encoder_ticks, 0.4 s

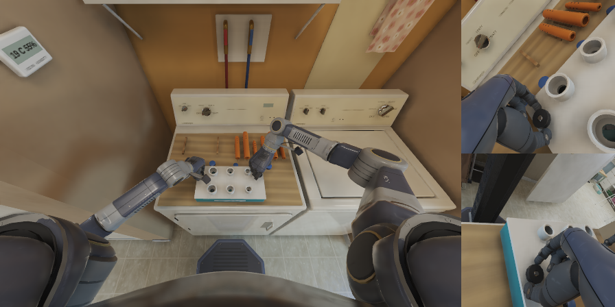R joints 33 66 -97 63 107 -86 -112, 432 -133 992, -1 1 -100, -76 64 1, 19, tips 15 23 124, 15 70 126, 6 44 73, -10 40 63, -22 39 57. L joints 71 41 -110 108 18 -59 35, 434 138 990, 0 0 -100, -96 28 0, 17, tips 14 -25 124, 15 -70 125, 6 -44 66, -10 -41 59, -21 -41 53. Torso joints 777. Base. Head 0 55. Camera 105 0 1627, 57 0 -82, 0 -100 0
2424,2795,949,2767,3261,1068,773,19,15,23,124,15,70,126,6,44,73,-10,40,63,-22,39,57,2859,2516,794,3279,2255,1374,2441,17,14,-25,124,15,-70,125,6,-44,66,-10,-41,59,-21,-41,53,777,0,0,2048,2048,2673

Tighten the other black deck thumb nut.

2439,2800,939,2783,3270,1094,810,0,16,31,122,15,61,124,6,44,72,-10,40,65,-21,39,58,2853,2538,791,3275,2283,1395,2415,0,16,-32,123,16,-62,124,6,-43,72,-10,-40,64,-21,-39,58,776,0,0,2048,2047,2673
